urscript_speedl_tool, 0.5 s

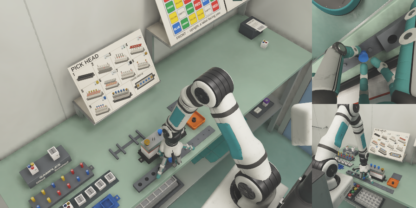R 66 1377 785, 0 100 0, -67 0 75, 31, tips 0 -24 147, 109 -35 133, 14 19 147, -14 19 146, -113 -36 129. Camera 1409, 0 78 63, 100 0 0

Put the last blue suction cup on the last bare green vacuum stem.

speedl(in_tool([0.000, 0.000, 0.007, 0.00, 0.00, 0.00]), a=5)
rq_move(250)
set_thumb([0.000, 0.019, -0.005])
set_index([0.000, 0.000, 0.000])
set_middle([-0.010, -0.013, -0.005])
set_ring([0.009, -0.012, -0.004])
set_little([0.003, 0.001, 0.002])
